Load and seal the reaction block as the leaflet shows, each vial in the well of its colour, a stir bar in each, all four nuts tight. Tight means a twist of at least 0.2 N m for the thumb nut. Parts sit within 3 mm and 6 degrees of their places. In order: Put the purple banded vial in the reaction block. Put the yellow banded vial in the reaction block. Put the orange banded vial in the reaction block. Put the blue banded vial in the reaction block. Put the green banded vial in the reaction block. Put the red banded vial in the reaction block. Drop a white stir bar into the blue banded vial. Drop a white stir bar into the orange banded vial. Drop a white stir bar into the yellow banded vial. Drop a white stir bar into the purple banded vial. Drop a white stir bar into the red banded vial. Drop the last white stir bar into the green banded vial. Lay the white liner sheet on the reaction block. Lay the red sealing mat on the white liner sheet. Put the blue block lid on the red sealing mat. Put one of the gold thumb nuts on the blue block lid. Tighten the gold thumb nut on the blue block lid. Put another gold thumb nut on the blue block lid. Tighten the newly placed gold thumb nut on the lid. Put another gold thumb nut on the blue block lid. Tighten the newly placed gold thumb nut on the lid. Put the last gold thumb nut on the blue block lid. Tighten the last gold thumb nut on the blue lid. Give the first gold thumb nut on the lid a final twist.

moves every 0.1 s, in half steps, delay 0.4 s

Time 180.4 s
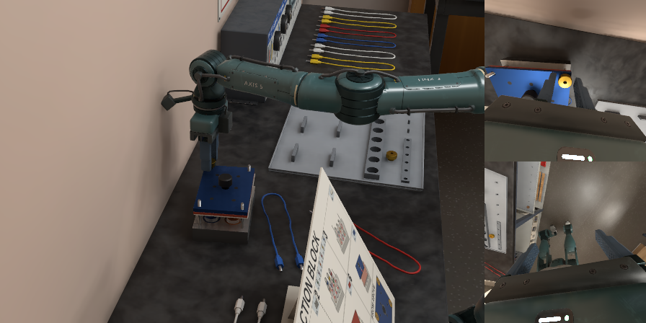C532 R695643661501600500594500535110e761621660 L485699573500600501516499599035e554644542

L500500500500390500500
L500500500500388500500
L500500500500396502500
L500500500500434502500
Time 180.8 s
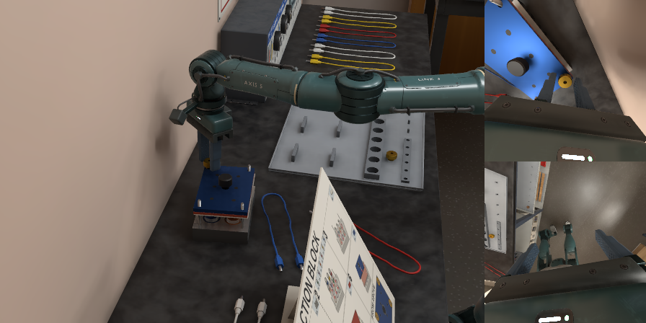C532 R695643661501600500594500535110e761621660 L485699573501600500437500578035e554643542

hold
hold
hold
L500500500500542500484e498492498
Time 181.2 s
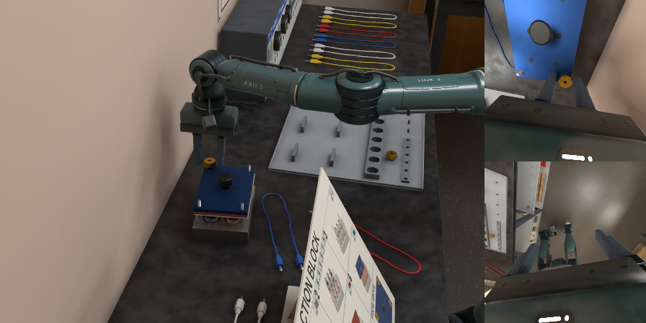C532 R695643661501600500594500535110e761621660 L485699573500600500401500512035e554644542

L500500500500584500500
L500500500500600500500
L500500500500602500500
L500500500500602500500
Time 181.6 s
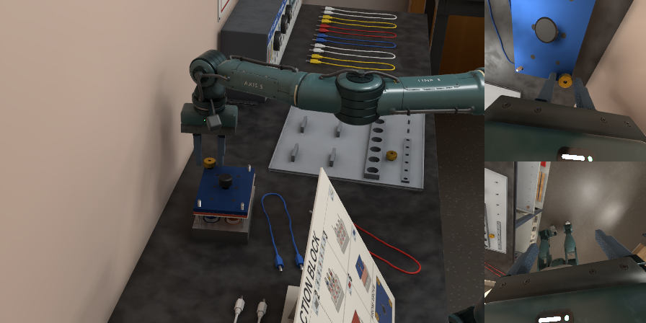C532 R695643661501600500594500535110e761621660 L485699573500600501401500512034e554644542

L500500500500604500500
L500500500500602500500
L500500500500600500500
L500500500500602500500
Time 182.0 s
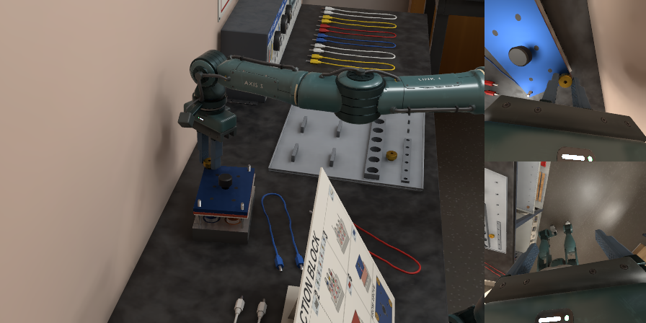C532 R695643661501600500594500535110e761621660 L485699573500600501435499576025e554643541

L500500500500602500500
L498500500498604500500
Re500502500 L500500500498602500500e500494506
L500500502500604500500
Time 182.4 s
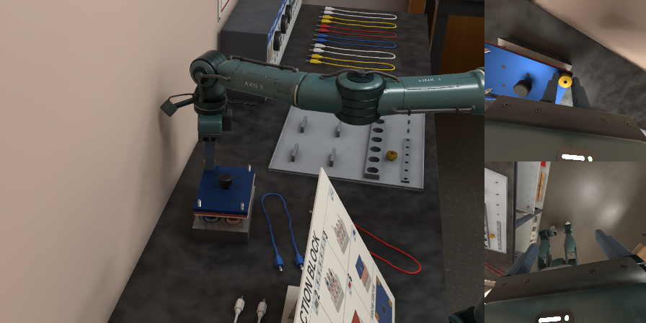C532 R695643661501600500594500535110e761621660 L485699573500600501505499600025e554643541

L500500502500604500500
L500500502500602500500
L500500502500602500500
L500500502500602500500
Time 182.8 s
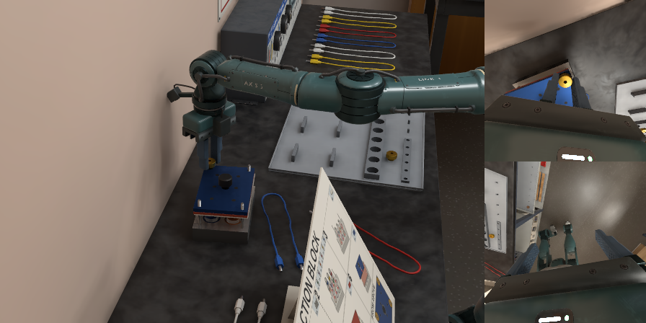C532 R695643661501600500594500535110e761621660 L485699573500600501573499568025e554643541

L500500502500602500500
L500500502500602500500
L500500502500602500500
L500500502500602500500
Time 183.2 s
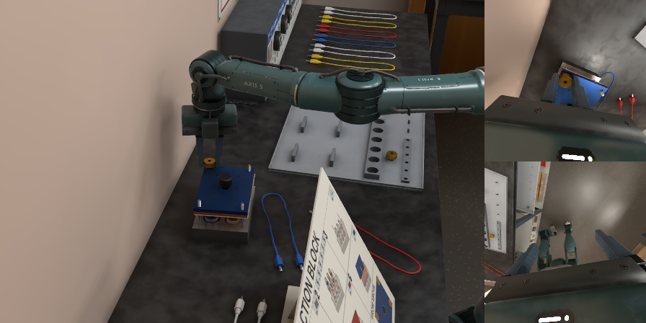C532 R695643661501600500594500535110e761621660 L485699573500600501600500498025e554643541

L502500502500588500500
L502500502500514500500e498494498
L502500502500434500514
L502500502500396500510
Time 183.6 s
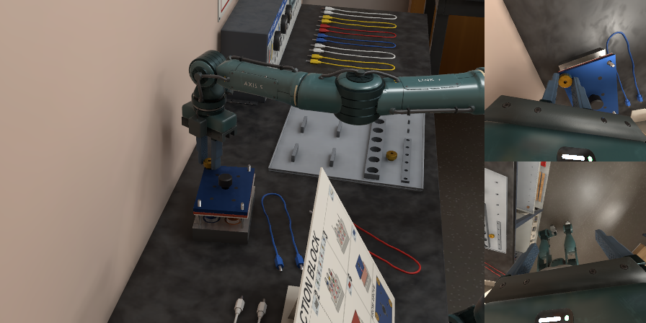C532 R695643661501600500594500535110e761621660 L485699573500600501572500430025e554644542

L500500498500388500500
L498500498500388500500
L500500498500388500500
L500500500500388500500
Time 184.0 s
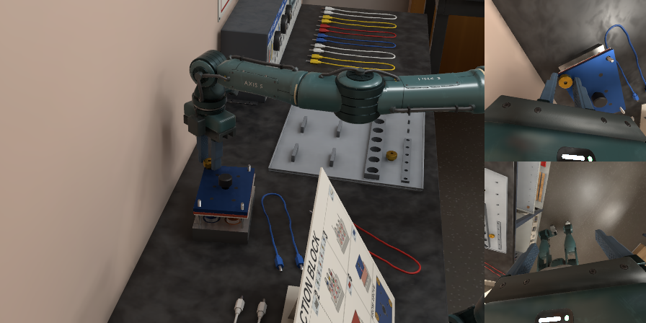C532 R695643661501600500594500535110e761621660 L485699573500600501576500435034e554643541

L500500498500388500500
L500500500502388500500e498496498
L500500500502388500500
L500500500500388500500
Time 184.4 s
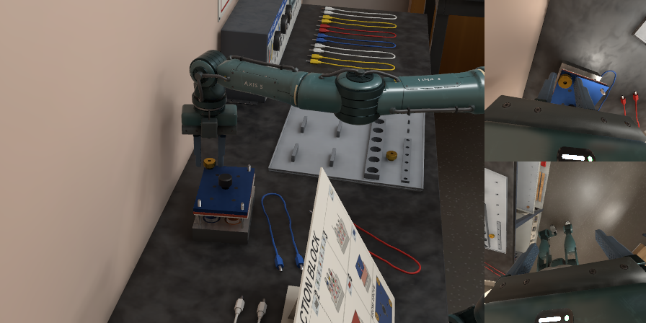C532 R695643661501600500594500535110e761621660 L485699573500600501599500513035e554643541

L500502500500388500500
L500500500500388500500
L500500500500388500500
L500500500500388500500
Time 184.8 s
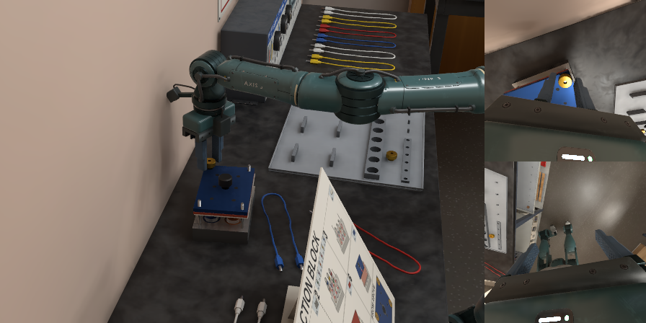C532 R695643661501600500594500535110e761621660 L485699573500600501557499582035e554643541

L500500500500388500500e498494498
L502500500500388500500
L500498500502388500500
L500500500502388500500
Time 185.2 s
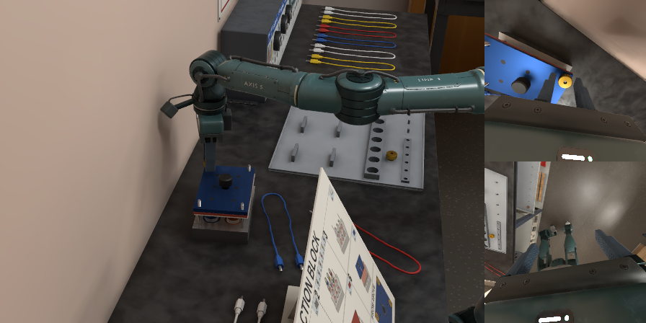C532 R695643661501600500594500535110e761621660 L485700573500600501477499597035e554644542

L500502500500396500500
L500500500500434500500
L500500500500476500500
hold
